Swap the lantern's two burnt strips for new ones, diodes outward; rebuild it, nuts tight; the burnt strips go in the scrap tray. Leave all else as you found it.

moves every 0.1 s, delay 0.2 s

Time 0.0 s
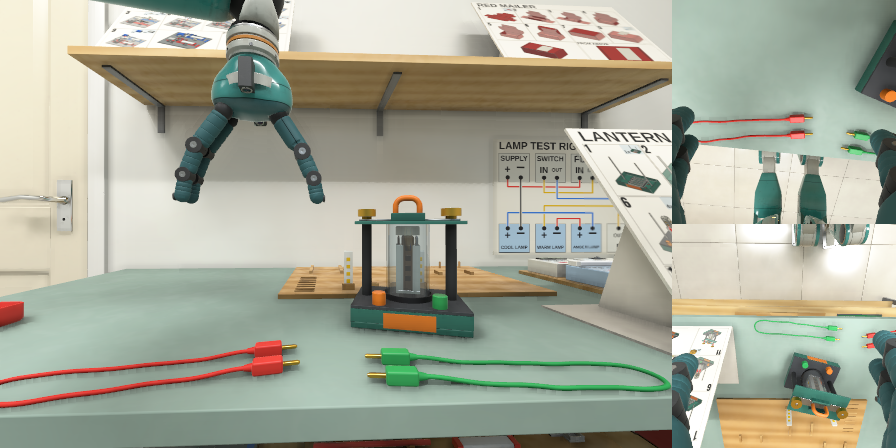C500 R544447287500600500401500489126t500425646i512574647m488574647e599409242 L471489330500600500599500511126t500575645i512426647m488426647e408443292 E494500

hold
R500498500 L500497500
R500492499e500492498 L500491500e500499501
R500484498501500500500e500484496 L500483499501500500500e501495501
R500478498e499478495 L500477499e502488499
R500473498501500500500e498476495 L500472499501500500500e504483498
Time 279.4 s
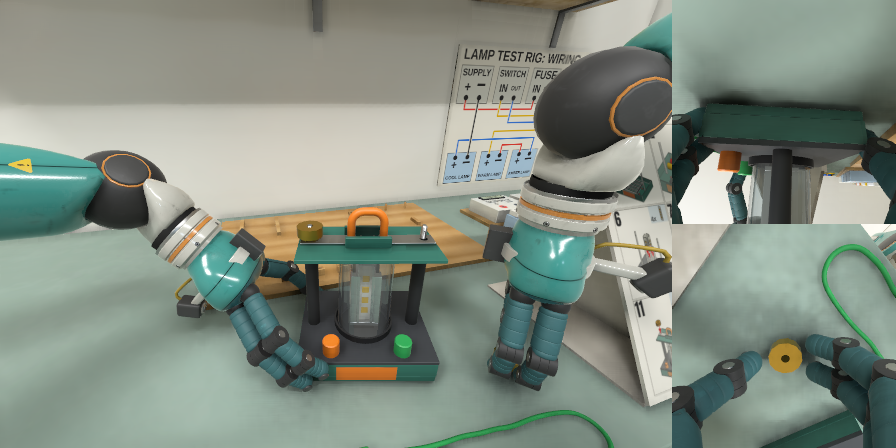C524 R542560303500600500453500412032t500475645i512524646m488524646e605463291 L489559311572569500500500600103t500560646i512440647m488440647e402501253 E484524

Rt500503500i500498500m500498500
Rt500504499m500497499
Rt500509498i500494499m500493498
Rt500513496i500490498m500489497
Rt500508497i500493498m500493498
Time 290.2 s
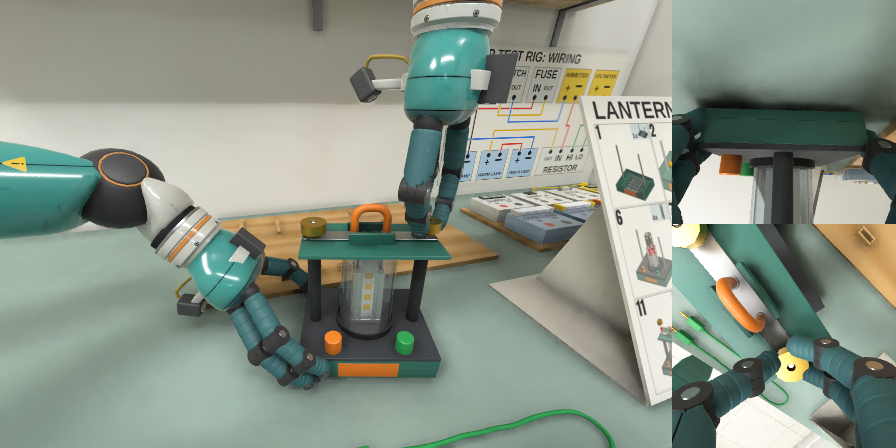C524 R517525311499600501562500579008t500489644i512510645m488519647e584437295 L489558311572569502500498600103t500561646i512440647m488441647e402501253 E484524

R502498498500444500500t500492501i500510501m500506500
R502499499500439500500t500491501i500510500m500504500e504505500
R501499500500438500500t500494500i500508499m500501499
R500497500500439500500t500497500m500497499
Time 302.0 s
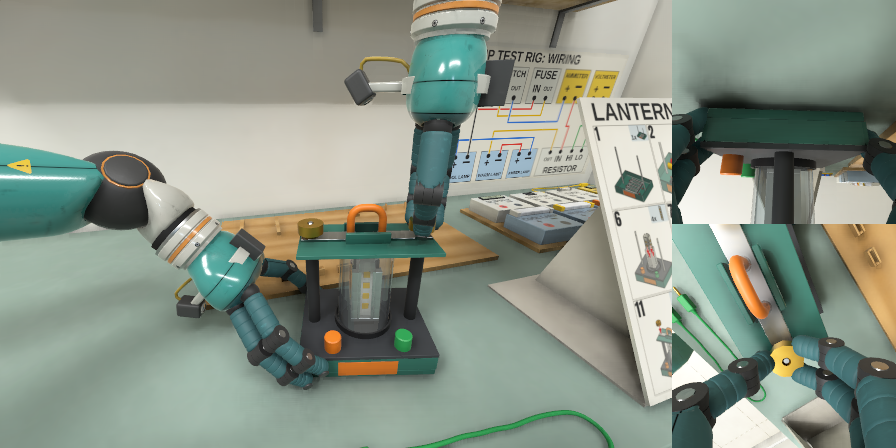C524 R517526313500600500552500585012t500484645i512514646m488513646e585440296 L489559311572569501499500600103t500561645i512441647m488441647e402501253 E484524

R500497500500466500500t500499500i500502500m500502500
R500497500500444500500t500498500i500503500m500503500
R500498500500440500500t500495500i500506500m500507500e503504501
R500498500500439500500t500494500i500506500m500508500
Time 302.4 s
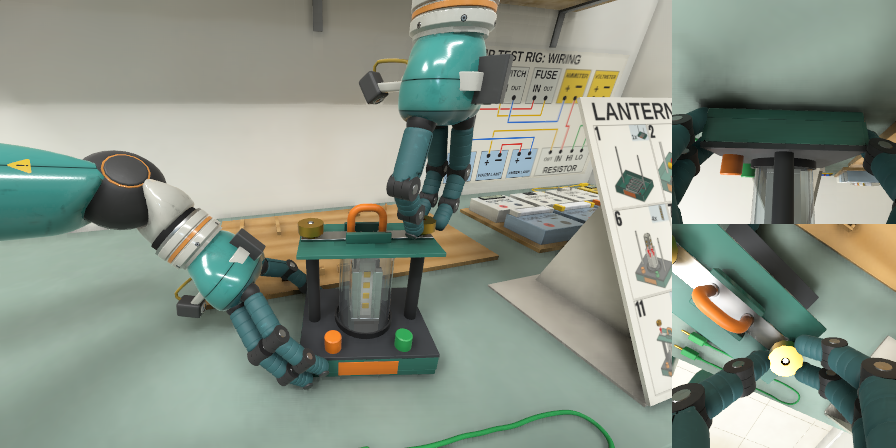C524 R517525313500600500559500581017t500481645i512517646m488515646e585440295 L489559311572569501499500600103t500561645i512441647m488441647e402501253 E484524

R501497499500439500500t500495500i500504501
R501495500500440500500t500499500m500502500e504503499
R501494500500440500500e502501499
R500496500500440500500e502503500
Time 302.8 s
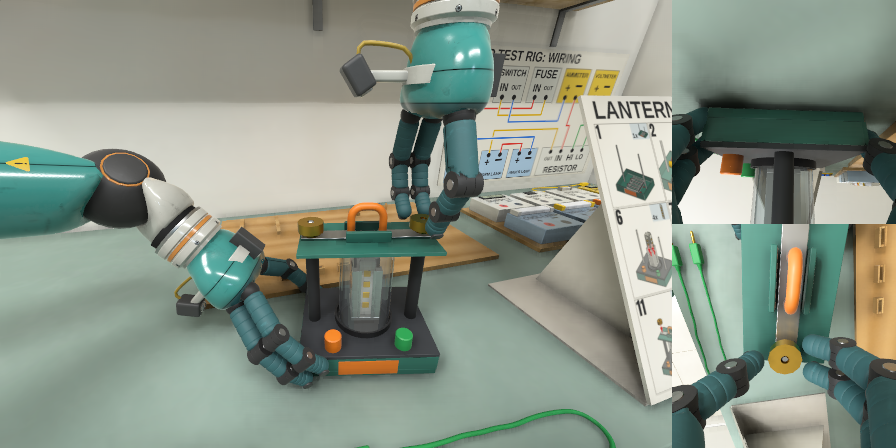C524 R518524313500600500473500596030t500476645i512522646m488523646e587442296 L489558311572569501499500600103t500561645i512441647m488441647e402501253 E484524

R500500500500440500500e502506501
R500500502500440500500
R501500501500439500500
R500501500500440500500e501505502
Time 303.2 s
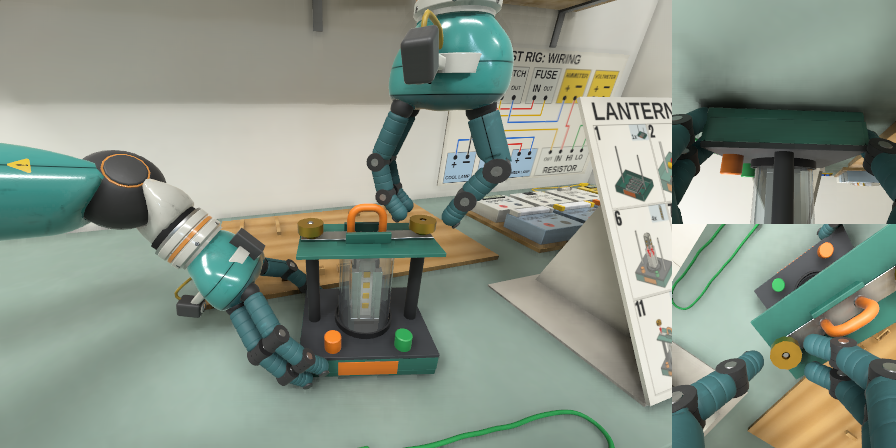C524 R518522313500600500408500539029t500476645i512523647m488523646e588444296 L489559311572569501499500600103t500561645i512441647m488441647e402501253 E484524

R500500501500440500500
R499501501500439500500
R500502500501440500500e500505501
R500505500501440500500
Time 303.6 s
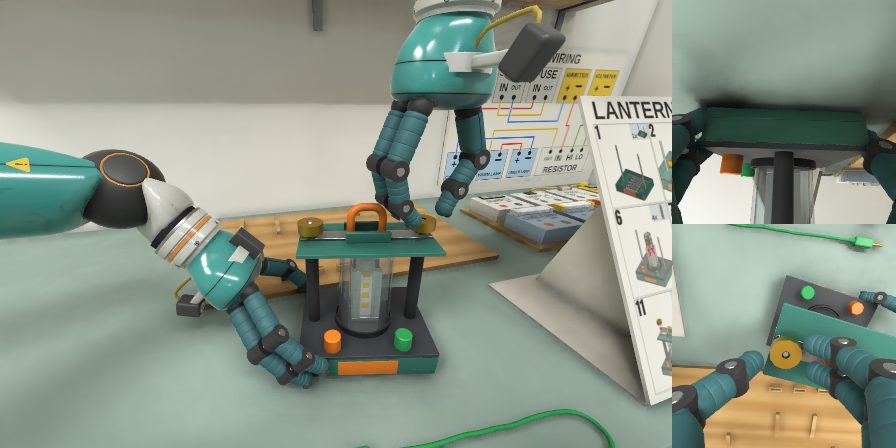C524 R518522313500600500412500452029t500476645i512523647m488523646e589446296 L489558311572569501499500600103t500561645i512441647m488441647e402501253 E484524

R500506500500439500500
R499505500500440500500e499506502
R499503500500440500500t500504500i500495499m500497500e499503501
R499502500500440500500i500494499m500496500
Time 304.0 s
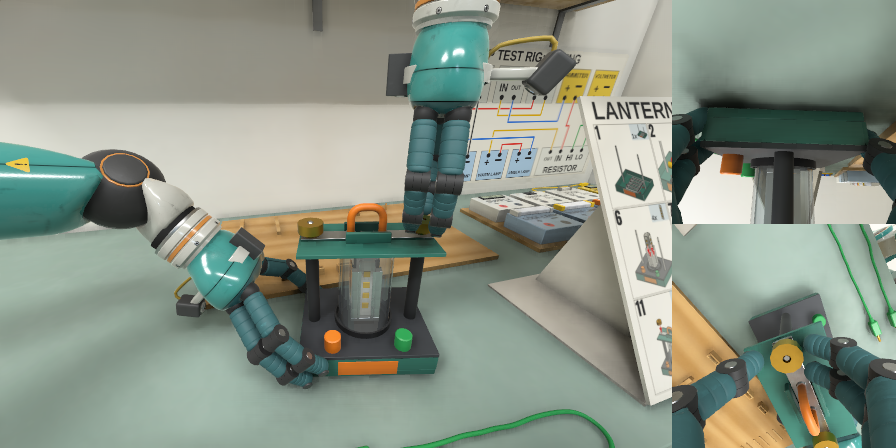C524 R518524313500600500494500400029t500476645i512523647m488523646e589450297 L489559311572569501499500600103t500561645i512441647m488441647e402501253 E484524

R499503500500443500500t500504500
R500503500501465500500t500504500i500496500m500496500
R500501500501487500500t500504500i500496500m500496500
Rt500501500i500501500m500496500
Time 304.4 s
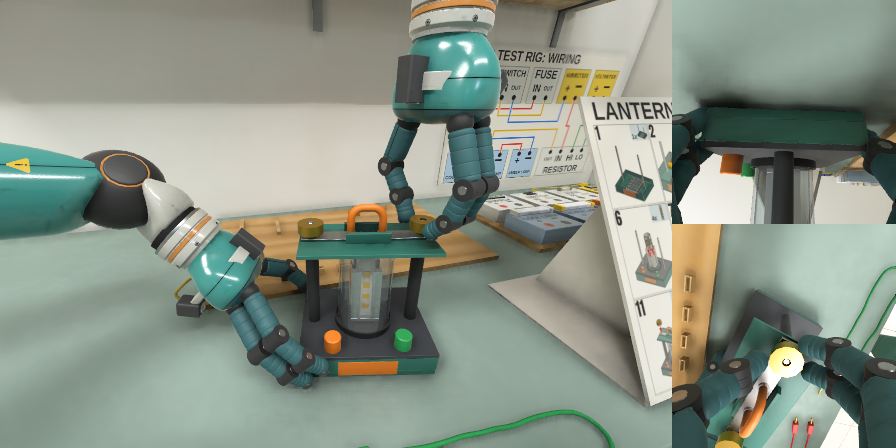C524 R517525313500600500570500428021t500480645i512518646m488519646e589453298 L489559311572569501499500600103t500561645i512441647m488441647e402501253 E484524

Rt500502500i500499500m500499500
R500500500500504500500t500507497i500495498m500496498
R500500500500525500500t500511495i500491497m500493497e499495499
R501500500500547500500t500510496
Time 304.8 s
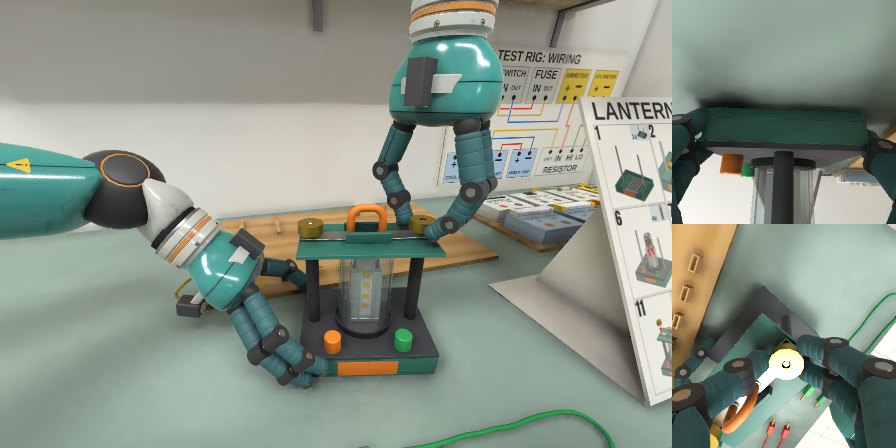C524 R517525313500600500573500432019t500481646i512517646m488517647e589453298 L489559311572569501499500600103t500561645i512441647m488441647e402501253 E484524

R502500500500558500500t500510496m500492497
R502500500499560500500t500511496i500492497m500491497e500495499
R501499500500560500500t500512496i500491497
R501499500500561500500
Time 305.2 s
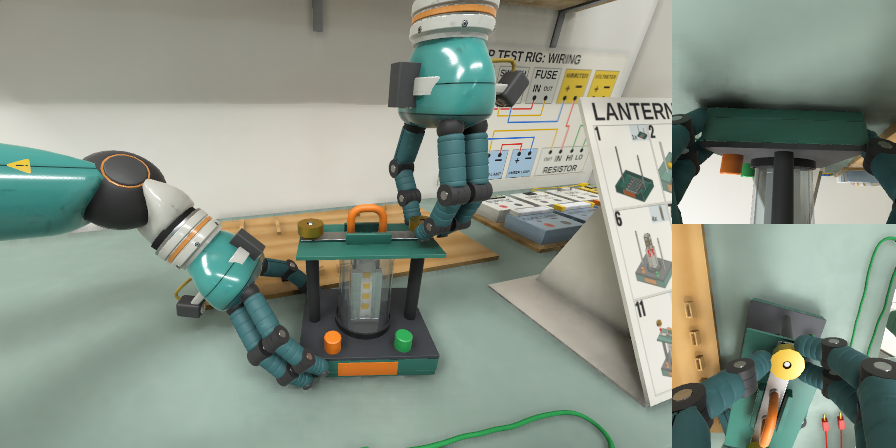C524 R518526313500600500523500403016t500483645i512516646m488517646e589452297 L489559311572569501499500600103t500561645i512441647m488441647e402501253 E484524

R501499499500561500500e499495499
R501500499500561500500
R500500498500560500500i500492497m500490497
R500500499500560500500e499494499
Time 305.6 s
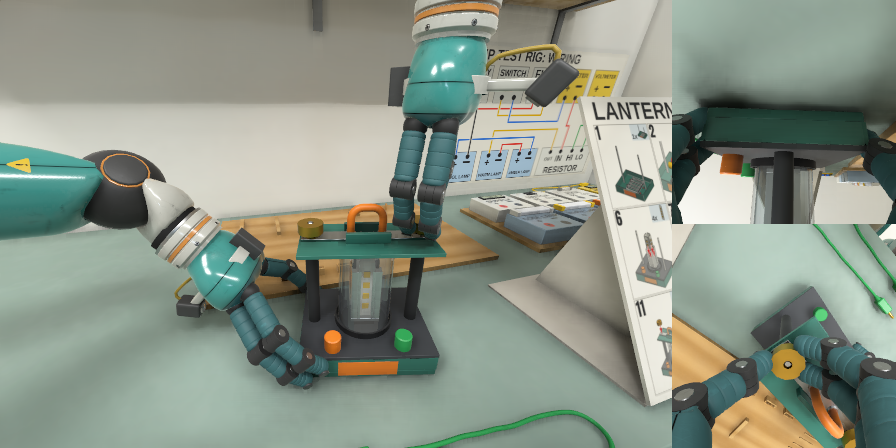C524 R518526313500600500438500421012t500486644i512514646m488516646e589449297 L489559311572569501499500600103t500561645i512441647m488442647e402501253 E484524

R499501499500562500500t500513495m500490497 Lt500459497i500532499m500531499
R499503503499565500500
R500504506499565499500t500498501i500506503m500497499e496496500
R503505508499565498500t500496502i500504502m500496499e495495500
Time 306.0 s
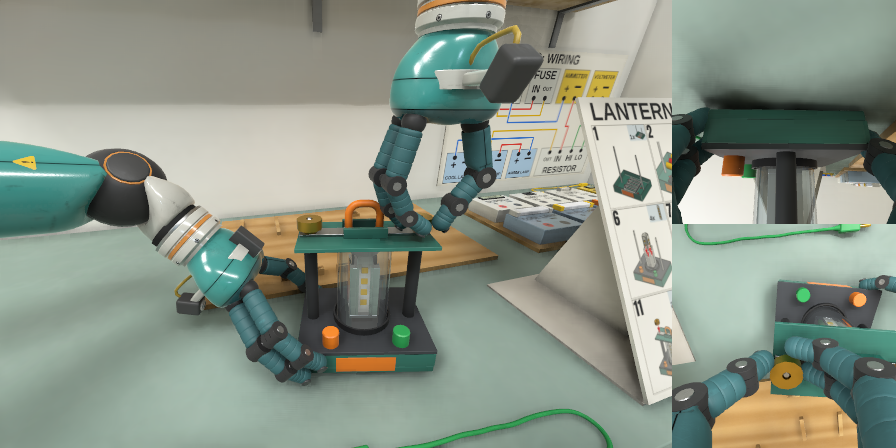C524 R518525311499600501400499495011t500486644i512508643m488520647e589447297 L488558312572569499499502600103t500562645i512442647m488443647e403501254 E484524

R505506509499565498500t500492504i500507503m500498501e496495501
R505507507498564499500t500496502e496497501
R506506505498563498500e497497500
R508506507498564498500e498497500
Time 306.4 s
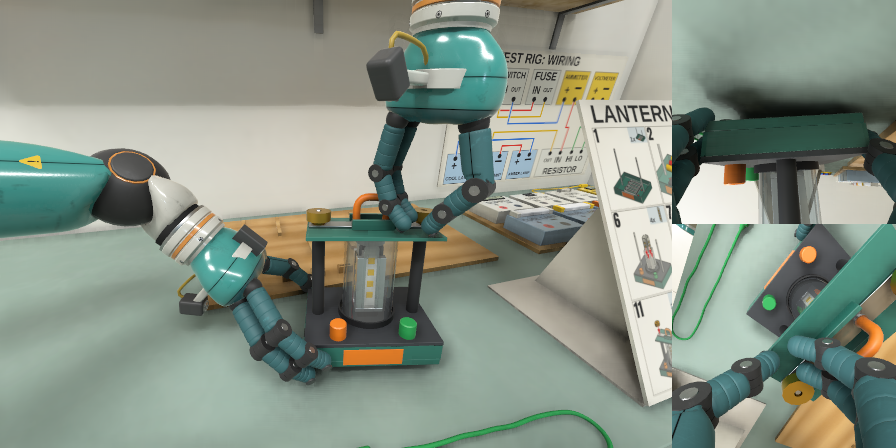C524 R516525311498600501435498576009t500488644i512509644m488519646e587444297 L489558312573569500498503600103t500562645i512441647m488442646e403501254 E484524

R509508506497564499500e499497500 Li500522500m500536500
R509509506497564499500t500496500i500519506m500496499 Lt500463497i500497501m500546499
R510510507497565499500t500492500i500527507m500504499 Lt500467498i500503500m500542500
R507508507498555500500 Li500506499m500543500
